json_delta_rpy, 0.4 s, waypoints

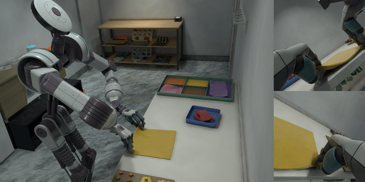R 486 -160 27, 20 -12 -97, 84 -49 23, 0, tips 17 48 153, 30 58 153, 6 62 155. L 511 67 30, 64 -31 -70, -63 31 -72, 0, tips 22 -52 151, 30 -71 155, 6 -66 152. Base. Camera 842 -1306 1024, -21 87 -45, 98 20 -7

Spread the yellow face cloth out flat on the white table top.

{"right": {"position": {"x": 3.3, "y": -3.5, "z": 0.7}, "rotation": {"roll": 0.0, "pitch": 0.1, "yaw": -0.1}, "grip": 0.04, "thumb": {"thumb_x": 5.6, "thumb_y": -2.2, "thumb_z": 0.9}, "index": {"index_x": -0.1, "index_y": 16.1, "index_z": 1.0}, "middle": {"middle_x": 0.1, "middle_y": 9.0, "middle_z": -0.1}}, "left": {"position": {"x": 0.6, "y": -2.3, "z": 6.6}, "rotation": {"roll": -0.5, "pitch": 0.0, "yaw": -0.5}, "grip": 0.14, "thumb": {"thumb_x": -0.8, "thumb_y": 12.3, "thumb_z": 2.2}, "index": {"index_x": 0.1, "index_y": -5.0, "index_z": -0.5}, "middle": {"middle_x": 0.0, "middle_y": -9.5, "middle_z": 2.1}}, "base": {"forward": 0.1, "left": -0.2, "turn_left": 0.0}}
